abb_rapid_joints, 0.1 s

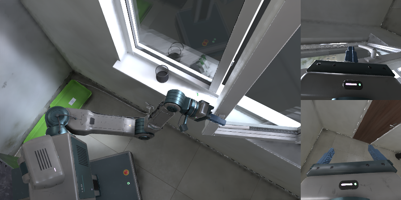R joints 37 118 122 85 -91 -137, 384 -563 552, 53 -54 -66, -47 -83 30, 110. L joints 70 -16 90 16 -93 79, 754 9 543, 78 -53 -34, -28 19 -94, 0. Torso joints 880. Camera 482 -186 1546, 2 33 -94, 97 -24 -6
T_ROB_R: MoveAbsJ [37.0,118.1,122.2,85.1,-91.2,-136.7], vmax, fine, tool0;
T_ROB_R: g_MoveTo 110.0;
T_ROB_L: MoveAbsJ [69.9,-16.0,90.0,15.9,-92.8,78.9], vmax, fine, tool0;
T_ROB_L: g_MoveTo 0.0;
Set_torso [880.0];

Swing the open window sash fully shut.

T_ROB_R: MoveAbsJ [37.0,118.1,122.2,85.2,-91.2,-136.7], vmax, fine, tool0;
T_ROB_L: MoveAbsJ [70.0,-14.7,89.9,17.2,-92.8,78.9], vmax, fine, tool0;
T_ROB_L: g_MoveTo 0.4;
